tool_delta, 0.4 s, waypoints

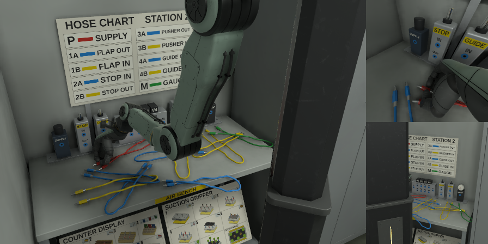R -328 732 1047, -20 89 -41, -62 21 76, 4, tips 23 39 129, 24 73 130, 8 52 90, -13 48 80. Base. Camera 733, 0 46 89, 100 0 0

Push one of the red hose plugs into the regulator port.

R499501502500500500496t500506499i500493500m500500500r500500500 B500500500
